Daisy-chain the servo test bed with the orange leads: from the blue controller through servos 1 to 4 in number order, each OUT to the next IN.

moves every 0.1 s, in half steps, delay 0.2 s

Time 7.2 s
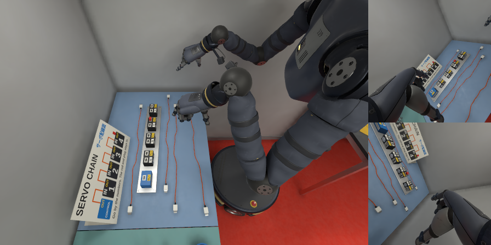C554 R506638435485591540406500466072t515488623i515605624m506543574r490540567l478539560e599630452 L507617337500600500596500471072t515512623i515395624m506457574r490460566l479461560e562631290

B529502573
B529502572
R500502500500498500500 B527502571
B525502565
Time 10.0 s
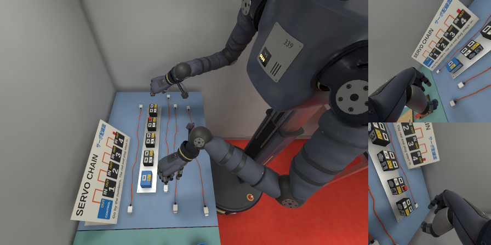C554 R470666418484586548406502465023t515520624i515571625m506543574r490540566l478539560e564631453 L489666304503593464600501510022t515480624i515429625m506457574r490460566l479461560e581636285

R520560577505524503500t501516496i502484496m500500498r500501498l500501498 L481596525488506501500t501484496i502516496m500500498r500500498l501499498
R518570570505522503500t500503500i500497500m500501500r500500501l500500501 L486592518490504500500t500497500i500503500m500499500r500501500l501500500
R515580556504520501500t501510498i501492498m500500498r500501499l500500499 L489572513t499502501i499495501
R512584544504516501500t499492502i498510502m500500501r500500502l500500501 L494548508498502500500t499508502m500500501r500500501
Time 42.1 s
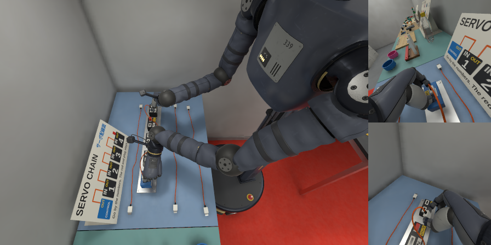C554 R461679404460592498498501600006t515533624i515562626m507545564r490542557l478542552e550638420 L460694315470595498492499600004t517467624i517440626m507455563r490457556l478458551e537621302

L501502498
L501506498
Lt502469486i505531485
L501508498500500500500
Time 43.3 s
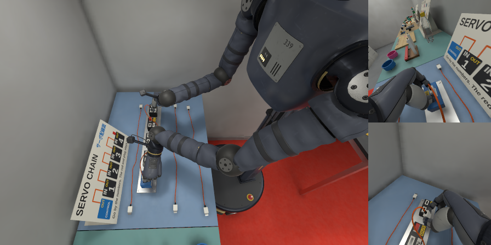C554 R461679404460592498498501600006t515533624i515562626m507545564r490542557l478542552e550638420 L460694314469595499493499600005t516467624i516440626m507455563r490457556l478458551e537621302

hold
L501500504
L503498505t502472488i506529487
L503500503t502469486i506532484
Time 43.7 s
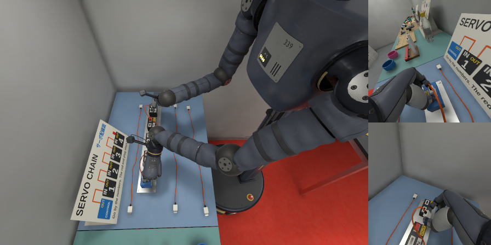C554 R461679404460592498498501600006t515533624i515562626m507545564r490542557l478542552e550638420 L460694314470595498493499600004t516467624i516439626m507455563r490457556l478458551e537621303

L503504503
L501506504
Rt500507498 L500508502
hold
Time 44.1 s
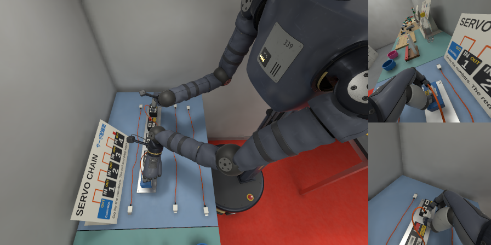C554 R461678404460592498498501600006t515533624i515562626m507545564r490542557l478542552e550638420 L460694315469595498492500600004t516466624i516439626m507455563r490457556l478458551e537621303

L498510500
L498508500
L502506501
L505504503
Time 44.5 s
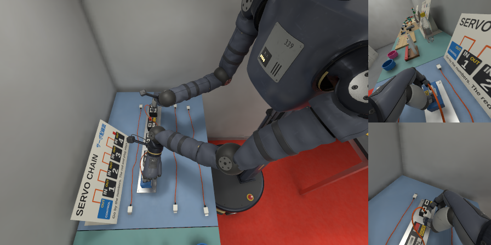C554 R461678404460591498498501600006t515533624i515562626m507545564r490542557l478542552e550638420 L460694315469595498493500600004t516466624i516439626m507455563r490457556l478458551e537621303

hold
L504502501
hold
hold
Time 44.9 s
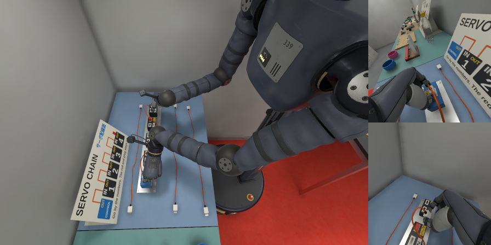C554 R461679404460592498498501600006t515533624i515562626m507545564r490542557l478542552e550638420 L460694315469595498493499600004t516466624i516439626m507455563r490457556l478458551e538621302

L502504501
L500506502
L500506500
hold
L504504499
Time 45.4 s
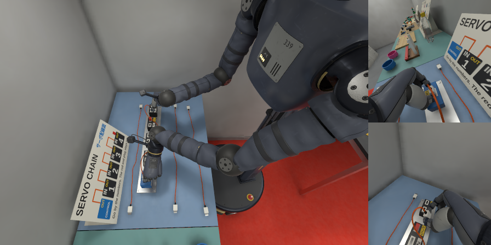C554 R461678404460592498498501600006t515533624i515562626m507545564r490542557l478542552e550638420 L460694315469595498493500600004t516466624i516439626m507455563r490457556l478458551e537621303

L503504497
L503504495
L503502495
hold
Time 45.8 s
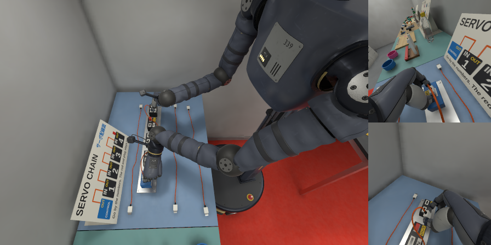C554 R461679404460592498498501600006t515533624i515562626m507545564r490542557l478542552e550638420 L460694315469595498493499600004t516467624i516439626m507455563r490457556l478458551e538621302

L501500494
hold
L501500498
L500504498
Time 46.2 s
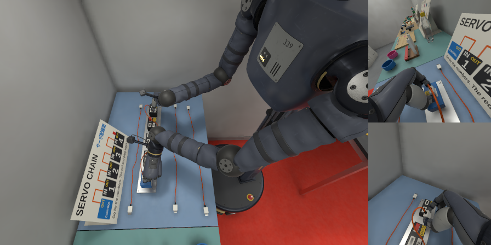C554 R461679404460592498498501600006t515533624i515562626m507545564r490542557l478542552e550638420 L460694314469595499493499600005t516467624i516440626m507455563r490457556l478458551e538621302

L500506498
hold
hold
L499506496
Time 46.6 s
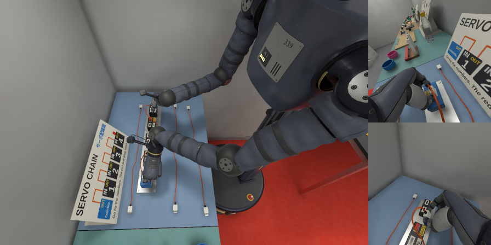C554 R461678404460591498498501600006t515533624i515562626m507545564r490542557l478542552e550638420 L460694314469595499493499600004t516467624i516440626m507455563r490457556l478458551e537621302

L497504497
hold
L498502499
L496500501
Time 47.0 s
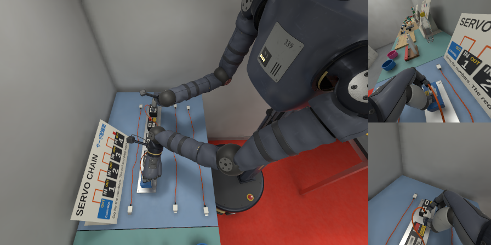C554 R461678404460592498498501600006t515533624i515562626m507545564r490542557l478542552e550638420 L460694314469595499493499600004t516467624i516440626m507455563r490457556l478458551e537621303

hold
L500500500
L501500504
L501502504t503472488i505529487
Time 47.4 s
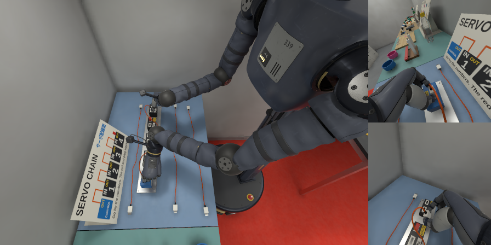C554 R461678404460592498498501600006t515533624i515562626m507545564r490542557l478542552e550638420 L459694314470595498493499600004t515467624i516440626m507455563r490457556l478458551e537621303

L501504504t502476491i504525490
L499506504t503473489i505528488
L501506506t503471487i506531485
Lt503470487i506533484
